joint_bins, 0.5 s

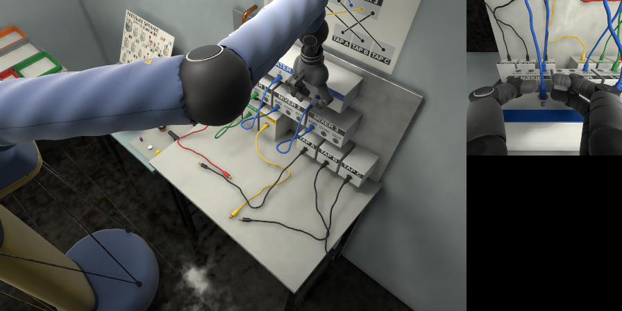R joints 106 48 -115 78 -73 9 28, 911 -496 1192, 12 0 -99, -3 100 0, 22, tips 0 -23 159, 15 22 160, -15 22 160. Torso joints 920. Base. Camera 254 -969 1961, 35 49 -80, 76 -64 -6

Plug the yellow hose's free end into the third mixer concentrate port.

135 129 122 133 129 131 131 37 128 128 128 128 128 128 128 128 128 128 128 128 128
